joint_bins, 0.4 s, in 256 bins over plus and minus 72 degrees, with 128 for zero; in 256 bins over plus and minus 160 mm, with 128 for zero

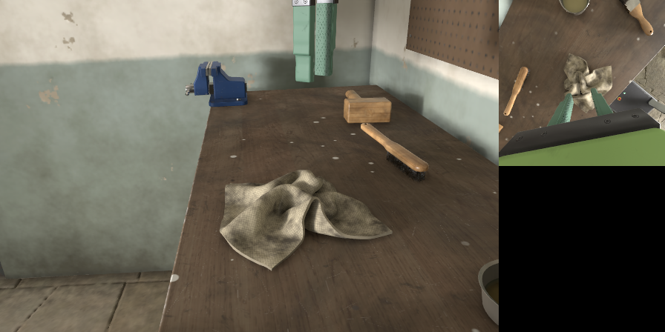R joints -3 271 0 -90 43, 840 41 1122, 0 -1 -100, -64 -77 1, 42. Torso joints 879. Camera 737 -536 1227, 1 92 -39, 100 -3 -4

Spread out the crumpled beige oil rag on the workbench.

124 155 128 128 140 97 128
